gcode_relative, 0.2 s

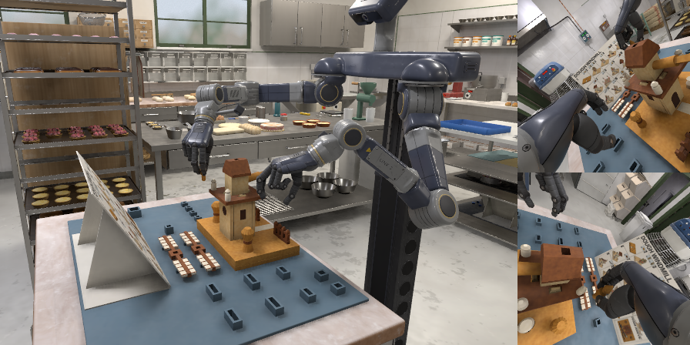R 622 -79 1127, 1 2 -100, 65 76 2, 8, tips 16 37 122, 24 62 125, 5 59 124, -10 43 56, -22 42 51. L 522 172 1110, 28 -13 -95, -86 40 -31, 48, tips 15 -15 124, 24 -78 125, 6 -78 125, -10 -40 66, -21 -39 60. Base. Camera 998 977 1448, -45 -85 -28, -88 47 1

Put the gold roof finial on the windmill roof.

T1 G91 G1 X-18.2 Y17.1 Z36.0 A0.2 B-0.5 C6.5 S0.0
T2 G91 G1 X0.0 Y0.0 Z0.0 A0.0 B0.0 C0.0 S47.4
